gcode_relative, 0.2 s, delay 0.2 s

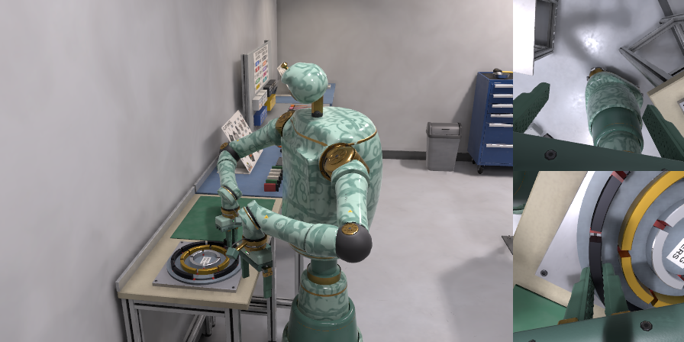R 312 -157 907, 1 0 -100, 94 33 1, 12. L 337 297 1024, 0 0 -100, 27 -96 0, 110. Base. Camera 623 1433 1804, -24 -91 -35, -96 26 -3

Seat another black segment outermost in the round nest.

T1 G91 G1 X0.1 Y0.0 Z-0.6 A0.0 B0.0 C0.0 S0.0
